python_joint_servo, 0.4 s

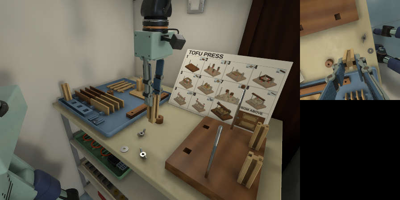R joints 26 20 24 117 -10 45 -108, 443 -36 183, 0 1 -100, -93 -36 -1, 27. Torso joints 405. Base. Camera 232 -384 382, 45 77 -46, 87 -49 2
arm.servo_j([0.451, 0.349, 0.411, 2.047, -0.176, 0.780, -1.878])
arm.gripper.move(0.027)
torso.move(0.405)
base.move(0.000, 0.000, 0.000)

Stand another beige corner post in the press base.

arm.servo_j([0.548, 0.508, 0.355, 1.844, -0.221, 0.826, -2.025])
arm.gripper.move(0.014)
